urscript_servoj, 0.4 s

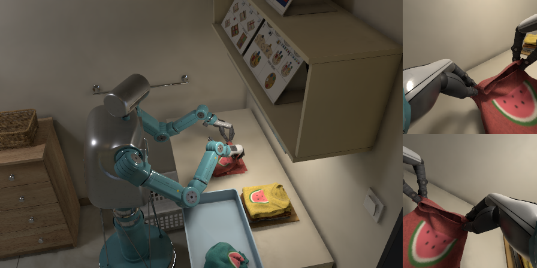R joints 55 13 -47 93 19 -68 55, 617 -1 110, 18 37 -91, 98 3 20, 0, tips 15 36 126, 22 51 126, 4 52 126. L joints 40 12 -13 100 26 -74 23, 617 142 111, 17 -38 -91, -98 3 -19, 0, tips 15 -38 126, 22 -51 126, 4 -50 126. Torso joints 262. Base. Camera 177 -1434 1378, 14 79 -60, 98 -20 -3
servoj([0.9602, 0.2194, -0.8155, 1.6211, 0.3245, -1.1796, 0.9665]) # right
rq_move(254) # right
set_thumb([0.015, 0.036, 0.126]) # right
set_index([0.022, 0.051, 0.126]) # right
set_middle([0.004, 0.052, 0.126]) # right
servoj([0.6936, 0.2135, -0.2254, 1.7490, 0.4523, -1.2966, 0.3944]) # left
rq_move(255) # left
set_thumb([0.015, -0.038, 0.126]) # left
set_index([0.022, -0.051, 0.126]) # left
set_middle([0.004, -0.050, 0.126]) # left
set_torso([0.262])
set_base([0.000, 0.000, 0.0000])

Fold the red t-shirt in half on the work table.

servoj([1.0116, 0.1718, -0.8040, 1.4153, 0.4442, -1.1492, 0.8951]) # right
rq_move(255) # right
set_thumb([0.016, 0.058, 0.118]) # right
set_index([0.020, 0.038, 0.121]) # right
set_middle([0.004, 0.045, 0.122]) # right
servoj([0.7853, 0.2311, -0.2938, 1.5502, 0.5107, -1.2844, 0.4189]) # left
set_thumb([0.017, -0.059, 0.118]) # left
set_index([0.020, -0.038, 0.121]) # left
set_middle([0.004, -0.044, 0.123]) # left
